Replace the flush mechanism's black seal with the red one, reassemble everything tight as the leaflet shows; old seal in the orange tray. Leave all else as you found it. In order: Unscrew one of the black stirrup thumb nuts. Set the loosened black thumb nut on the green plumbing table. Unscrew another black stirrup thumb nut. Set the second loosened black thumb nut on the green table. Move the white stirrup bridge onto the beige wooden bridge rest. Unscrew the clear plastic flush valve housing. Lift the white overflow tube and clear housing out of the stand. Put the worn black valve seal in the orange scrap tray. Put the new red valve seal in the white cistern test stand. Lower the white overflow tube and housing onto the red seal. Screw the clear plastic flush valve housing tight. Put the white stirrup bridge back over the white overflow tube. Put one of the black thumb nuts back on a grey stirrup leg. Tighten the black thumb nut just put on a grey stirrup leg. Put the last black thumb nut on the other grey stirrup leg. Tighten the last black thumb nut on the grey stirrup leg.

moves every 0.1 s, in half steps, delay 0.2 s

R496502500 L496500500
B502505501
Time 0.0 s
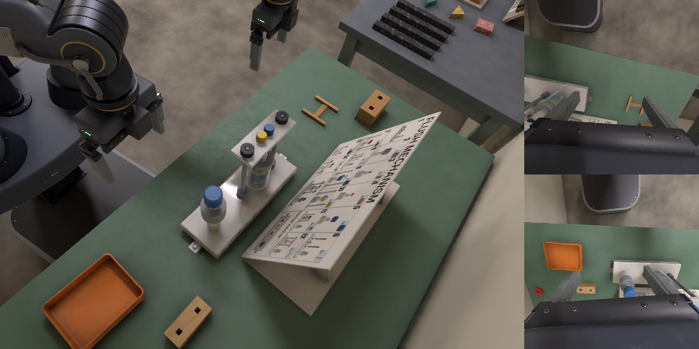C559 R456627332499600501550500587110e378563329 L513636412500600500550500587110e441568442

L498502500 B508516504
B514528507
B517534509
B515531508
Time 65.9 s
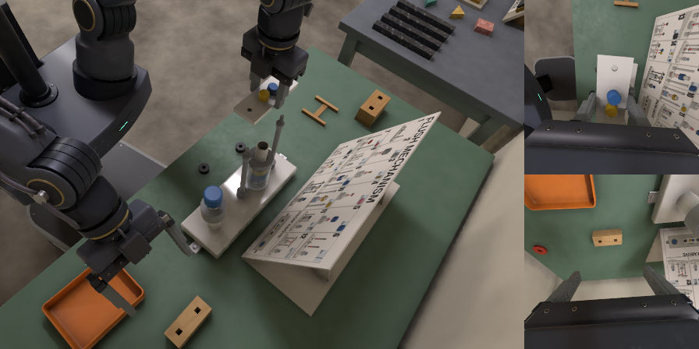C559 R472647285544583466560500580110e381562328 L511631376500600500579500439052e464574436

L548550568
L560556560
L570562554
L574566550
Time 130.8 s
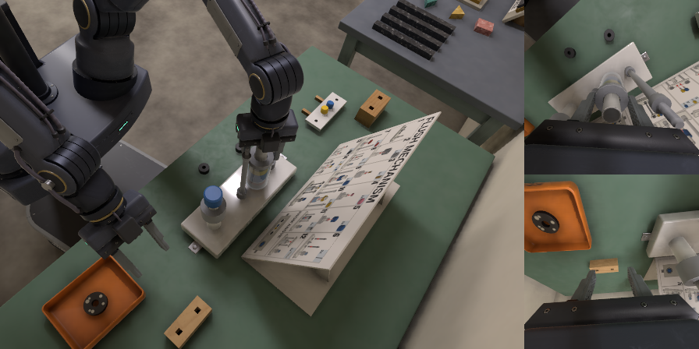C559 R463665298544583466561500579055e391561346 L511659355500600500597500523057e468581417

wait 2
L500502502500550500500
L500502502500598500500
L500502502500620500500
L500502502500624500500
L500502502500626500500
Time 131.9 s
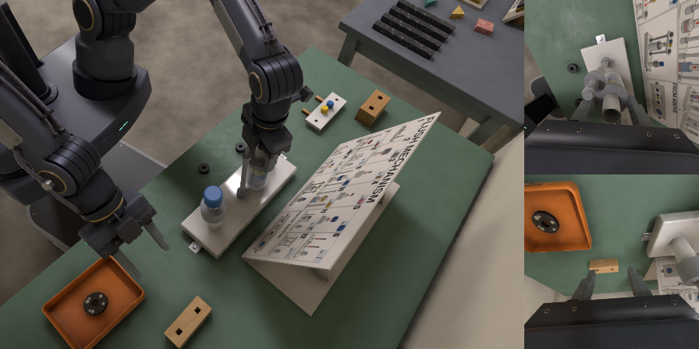C559 R463665298544583466561500579055e391561345 L511659355500600500555500416057e473584422

L502502500500530498500
hold
hold
hold
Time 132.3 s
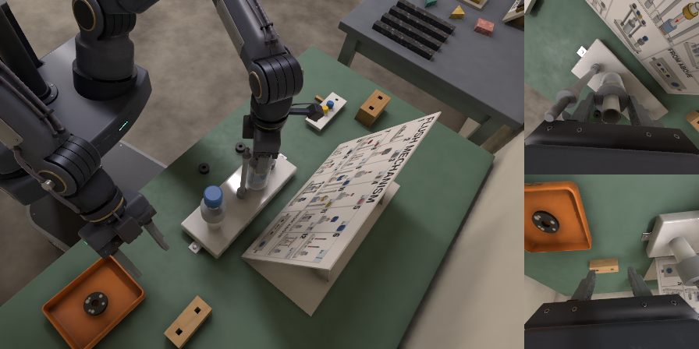C559 R463665298544583466561500579055e391561345 L511659356500600500503500400066e476586423

L496500502
hold
hold
hold
L498502500500452500500
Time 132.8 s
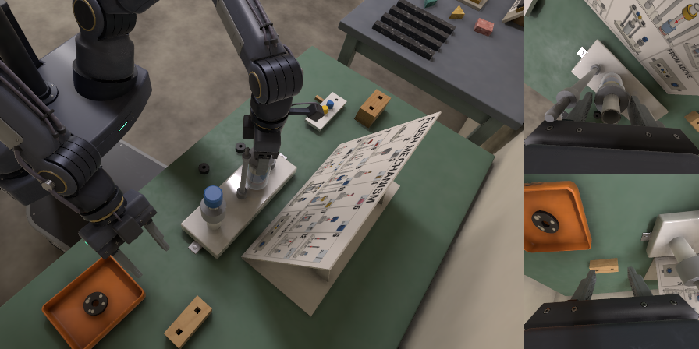C559 R463665298544583466561500579055e391561346 L511659356500600500503500400067e476586423

L498502500500402500500
L498500500500382500500
L498500502500382500500
L498500502500380500500
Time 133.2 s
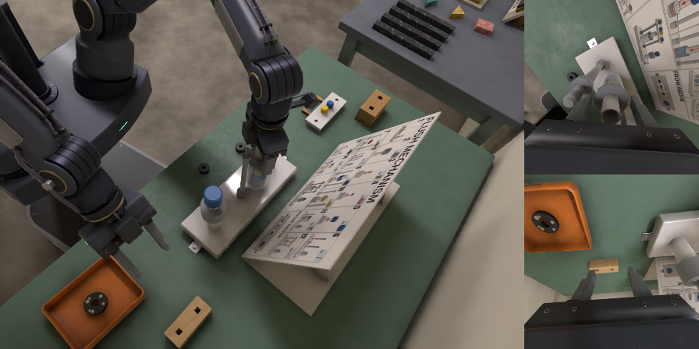C559 R463665298544583466561500579055e391561346 L511659355500600500545500411067e474585422

L498502502500380500500
L498502500500380500500
L498502500500386500485e486490490
L500500500500424500500
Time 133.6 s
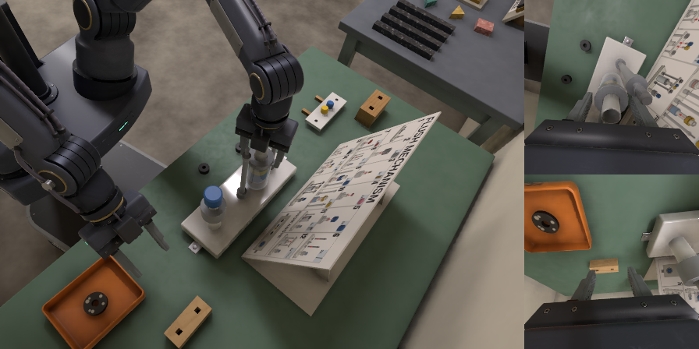C559 R463665298544583466561500579055e391561346 L511659355500600500597500477067e470582419

L500502502500464500500
hold
hold
hold
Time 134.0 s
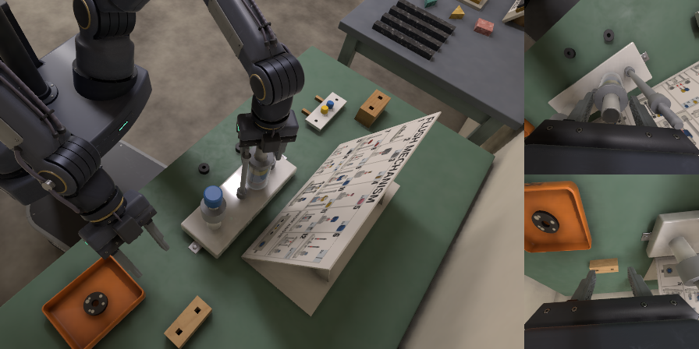C559 R463665298544583466561500579055e391561346 L511659355500600500597500524058e469581417

hold
L500500502500500498493
L500500502500500498504
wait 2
L500502500500550498500
L500502500500598498500
L500502500500620498500
L500502502500624498500
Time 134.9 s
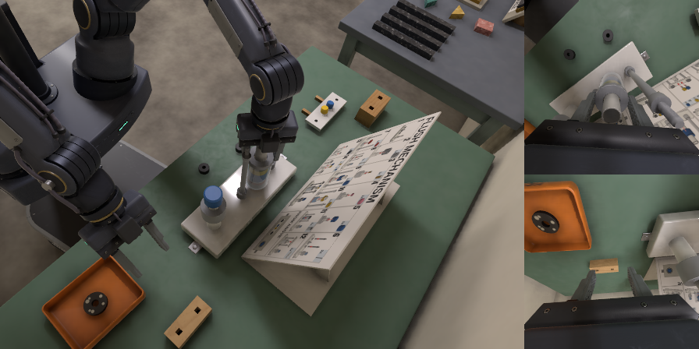C559 R463665298544583466561500579055e391561346 L511659355500600500599500511057e469581418

L500502502498624500500
L500502502498622500500
L500502502498624500500
L500502502500614498515
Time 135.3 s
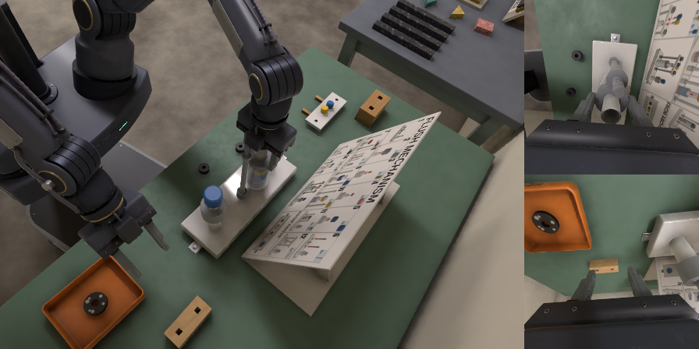C559 R463665298544583466561500579055e391561345 L511659355499600500572500431057e473584421

L500502500498572498510
L500502500498528498500
hold
hold
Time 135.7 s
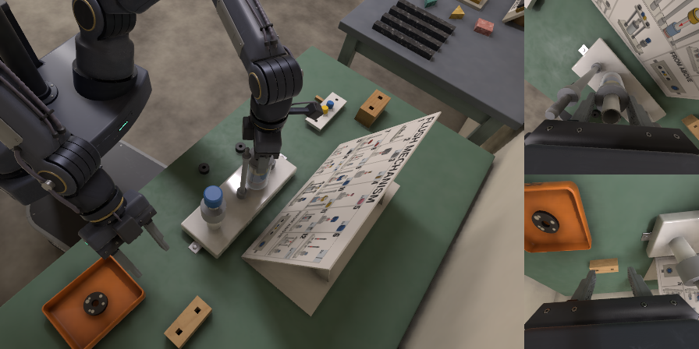C559 R463665298544583466561500579055e391561345 L511660356500600500505500400057e476587423

hold
hold
hold
L498500502500452500500
L498500502500404500500
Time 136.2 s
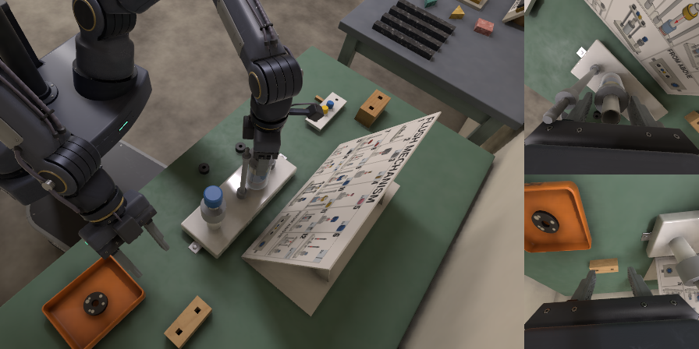C559 R463665298544583466561500579055e391561346 L511660356500600500503500400067e476586424

L498500500500380500500
L498500500500380500500
L498502500500378500500
L498502500500380500500
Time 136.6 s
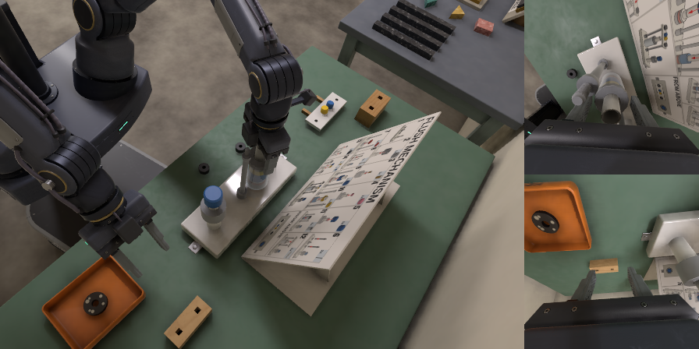C559 R463665298544583466561500579055e391561346 L511659356500600500554500416067e474584422

L498502500500378500500
L498500500500386500485
L498502502500424500500
L498502502500464500500
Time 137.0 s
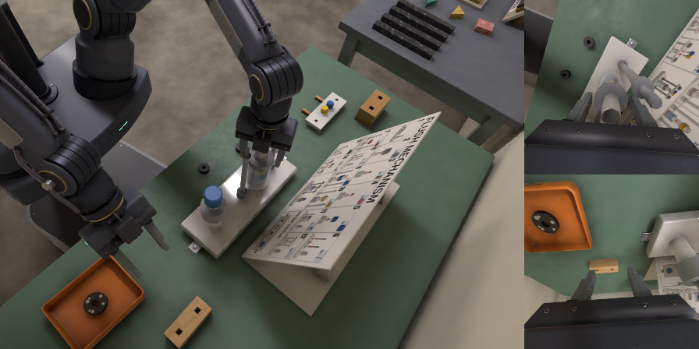C559 R463665298544583466561500579055e391561346 L511660355500600500599500488067e470582418

hold
hold
hold
hold
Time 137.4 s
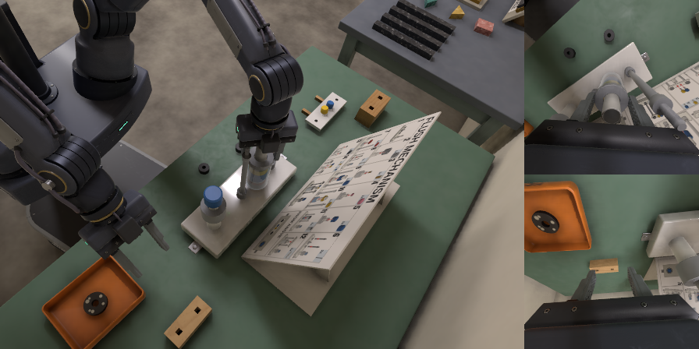C559 R463665298544583466561500579055e391561346 L511660355500600500597500524057e468581417

L498500500500500500493
L498500500500500500504
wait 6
L498498500500550500500
L498498500500598500500
L498498500500620500500
L498498500500624500500
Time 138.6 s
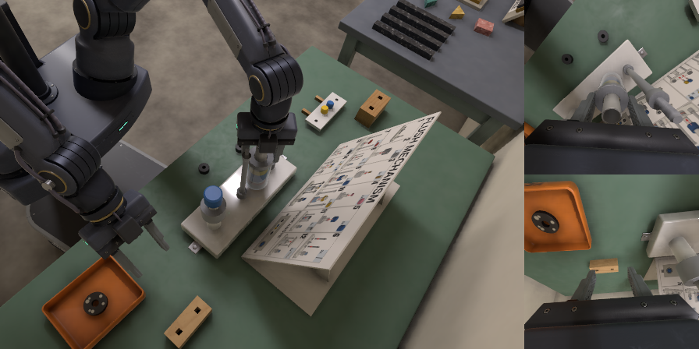C559 R463665298544583466561500579055e391561346 L511660355500600500600500501057e469581417

L500498500498624500500
L500500500500622502500
L500500500500622500500
L500500498500614500514
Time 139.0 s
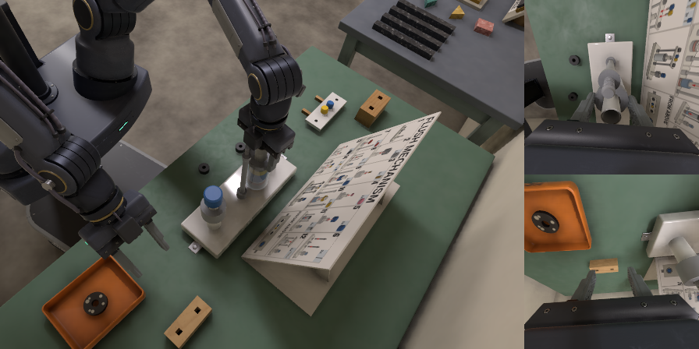C559 R463664298544583466561500579055e391561346 L511660355500600500563500423057e472583421

L500500498500572500509
hold
hold
L498502500500500500500
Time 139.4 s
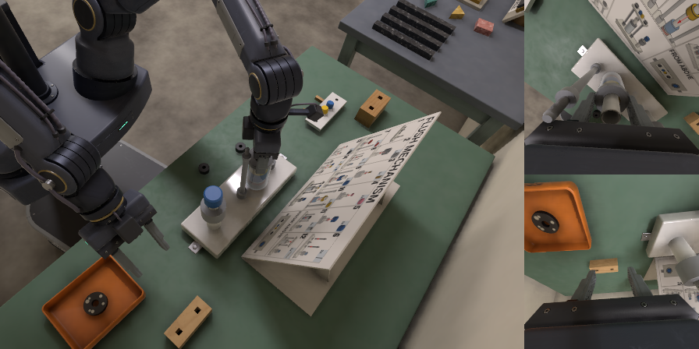C559 R463665298544583466561500579055e391561346 L511660356499600500503500400058e476586423

L498502502
hold
hold
hold
hold
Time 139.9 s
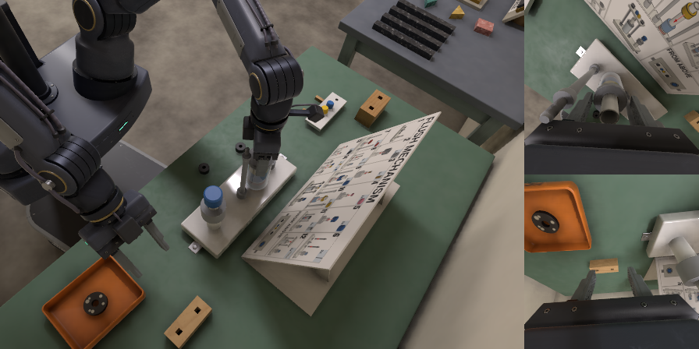C559 R463665298544583466561500579055e391561346 L511660355499600500503500400066e476586423

L498502502
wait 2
L500502502500454500500
L498502502500408500500e488488494
L498500502500386498500
L498502502500386498500
L498502500500386500500
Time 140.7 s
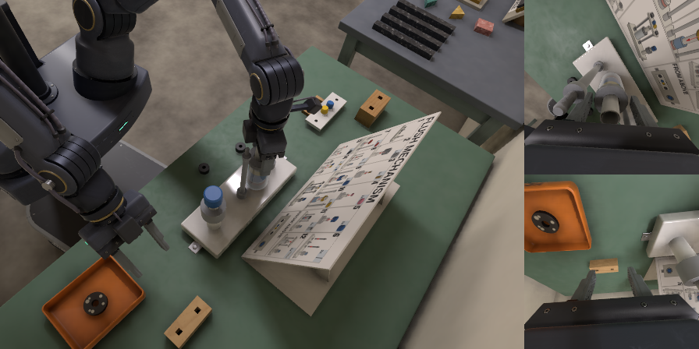C559 R463665298544583466561500579055e391561346 L511660355499600500534500406066e475585422

L498502500500384502500
L498500500500386500500
L498500500500392500485
L498500500500426500500
